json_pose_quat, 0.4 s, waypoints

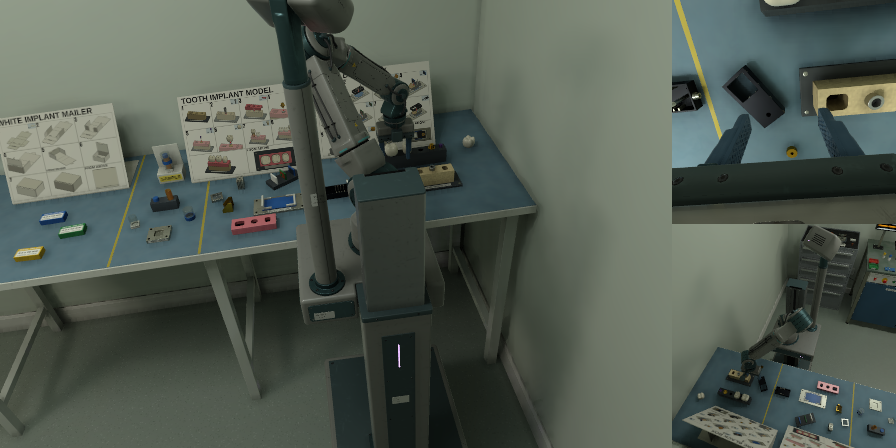R 432 -111 119, 0 1 -100, 1 -100 -1, 70. Base. Camera -993 124 1032, 78 -1 -63, -9 -99 -10
{"arm": {"position": [0.432, -0.111, 0.119], "rotation": [0.003, -1.000, -0.005, -0.002], "gripper": 0.070}, "base": [0.000, 0.000, 0.000]}

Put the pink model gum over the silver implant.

{"arm": {"position": [0.437, -0.021, 0.119], "rotation": [0.006, -0.904, -0.427, 0.001]}}
